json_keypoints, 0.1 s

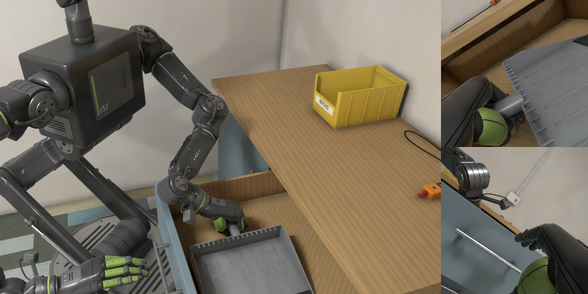R 382 -361 80, 53 52 -67, 47 47 74, 96, tips 15 -12 123, 21 106 124, 4 106 125, -13 107 122, -28 104 102. L 513 -87 14, 28 0 -96, -74 -63 -22, 0, tips 13 -51 119, 21 -48 123, 3 -53 124, -12 -56 120, -27 -65 109. Camera 824 -786 814, -38 74 -55, 89 45 0
{"right": {"points": [318.4, -424.1, 159.6, 354.5, -388.6, 36.3, 409.2, -333.8, 122.8], "thumb": [15.0, -12.0, 123.1], "index": [21.1, 105.7, 124.2], "middle": [4.0, 106.2, 125.3], "ring": [-12.5, 106.7, 121.6], "little": [-28.1, 104.4, 102.2]}, "left": {"points": [479.0, -87.1, 129.4, 505.7, -93.0, 12.1, 520.5, -80.4, 16.5], "thumb": [12.8, -51.1, 119.4], "index": [20.9, -48.0, 123.4], "middle": [3.1, -52.5, 123.9], "ring": [-12.3, -56.1, 119.6], "little": [-27.0, -64.6, 108.6]}}

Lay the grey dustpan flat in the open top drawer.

{"right": {"points": [318.7, -424.2, 159.5, 354.7, -388.6, 36.2, 409.5, -333.8, 122.6], "thumb": [14.9, -11.9, 123.1], "index": [21.1, 105.6, 124.2], "middle": [3.9, 106.2, 125.3], "ring": [-12.6, 106.7, 121.6]}, "left": {"points": [477.9, -86.4, 125.8, 504.0, -92.4, 8.4, 519.1, -79.6, 12.8], "thumb": [12.8, -48.1, 119.4], "index": [20.9, -51.0, 123.4], "middle": [3.1, -55.5, 123.9], "ring": [-12.3, -60.1, 119.6], "little": [-27.0, -68.6, 108.6]}}
